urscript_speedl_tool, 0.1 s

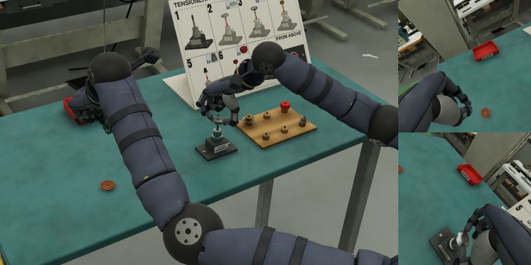R 60 769 1130, -5 100 -7, -83 0 56, 19, tips 16 20 107, 18 64 108, 6 44 68, -10 42 59, -22 40 54. L -175 669 960, 13 98 12, 67 1 -74, 0, tips 15 -40 124, 18 -51 125, 7 -44 68, -10 -41 61, -22 -40 55. Base. Camera 852, 1 58 82, 100 -3 0

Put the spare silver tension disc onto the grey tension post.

speedl(in_tool([-0.001, 0.001, 0.024, 0.00, 0.00, 0.00]), a=5) # right
rq_move(214) # right
set_thumb([0.000, 0.000, 0.000]) # right
set_index([0.000, 0.000, 0.000]) # right
set_middle([0.000, 0.000, 0.000]) # right
set_ring([0.000, 0.000, 0.000]) # right
set_little([0.000, 0.000, 0.000]) # right
speedl(in_tool([0.000, 0.000, 0.000, 0.00, 0.00, 0.00]), a=5) # left
rq_move(254) # left
set_thumb([0.000, 0.000, 0.000]) # left
set_index([0.000, 0.000, 0.000]) # left
set_middle([0.000, 0.000, 0.000]) # left
set_ring([0.000, 0.000, 0.000]) # left
set_little([0.000, 0.000, 0.000]) # left
set_base([0.000, 0.000, 0.00])
